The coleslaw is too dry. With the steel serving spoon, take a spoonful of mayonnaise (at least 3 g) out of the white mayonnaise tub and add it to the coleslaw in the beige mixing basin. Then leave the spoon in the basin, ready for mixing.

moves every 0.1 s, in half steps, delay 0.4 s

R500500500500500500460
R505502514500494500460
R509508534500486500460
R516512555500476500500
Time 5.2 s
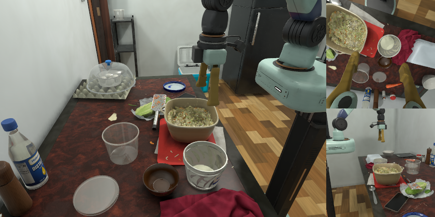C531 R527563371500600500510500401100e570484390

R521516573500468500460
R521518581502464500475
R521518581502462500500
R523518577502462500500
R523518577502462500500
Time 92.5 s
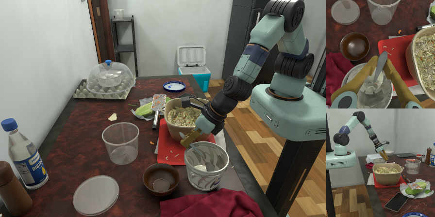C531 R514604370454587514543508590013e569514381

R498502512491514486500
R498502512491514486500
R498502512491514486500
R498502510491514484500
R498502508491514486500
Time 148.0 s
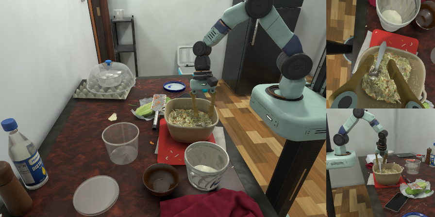C531 R533600402504593464400506504034e567510414

hold
hold
R500500502
R500508512
R503518522
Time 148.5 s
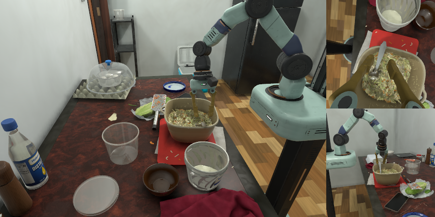C531 R533600402504593464400506504034e567510414

R503528532502498498500
R503536536
R503544524502500498500
R502548510
R502540498
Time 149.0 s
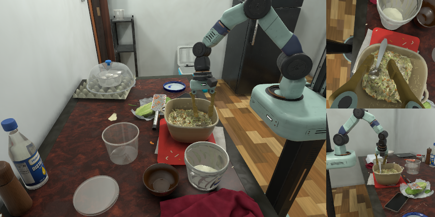C531 R533601404504593464400506504034e566511415

R502528494
R502514494
hold
hold
hold
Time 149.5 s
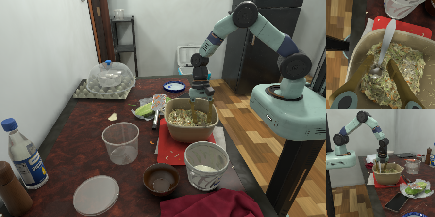C531 R534613409506593464400507503034e561518419

hold
R500500500500500500466
hold
hold
hold
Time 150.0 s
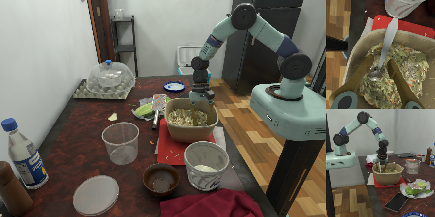C531 R534614408506593465400507503034e560519419

hold
hold
hold
hold
hold
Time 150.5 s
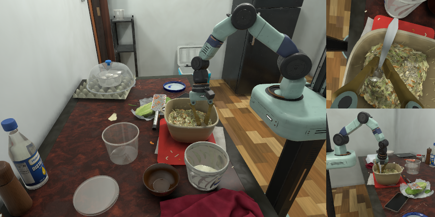C531 R534614408506593465400507503007e560519419

hold
hold
hold
hold
hold
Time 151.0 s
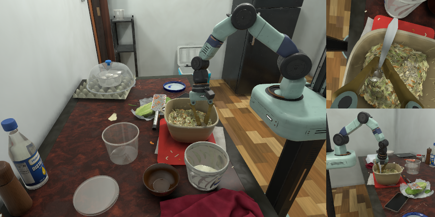C531 R534614408506593465400507503006e560519419

R498474494494500504500
R496446488488496506500
R496432488486488509500
R496434490488478508500
R496452496494470506500
